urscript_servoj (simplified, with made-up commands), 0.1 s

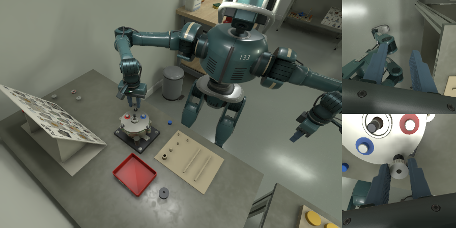R joints 90 67 -82 111 -87 98 -153, 419 -315 158, 1 0 -100, 30 -95 1, 26. L joints 119 99 -101 136 -80 106 -76, 262 375 181, -1 0 -100, 91 -41 -1, 32. Torso joints 407. Base. Camera 859 45 777, -59 -23 -77, -44 90 6
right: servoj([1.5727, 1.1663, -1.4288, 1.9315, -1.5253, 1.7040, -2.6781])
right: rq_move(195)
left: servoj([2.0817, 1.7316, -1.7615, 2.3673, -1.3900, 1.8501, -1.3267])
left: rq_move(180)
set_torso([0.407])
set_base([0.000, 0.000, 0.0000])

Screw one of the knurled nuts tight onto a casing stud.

right: servoj([1.5611, 1.1696, -1.4332, 1.9349, -1.5341, 1.6915, -2.6787])
right: rq_move(253)
set_base([0.000, 0.000, -0.0001])
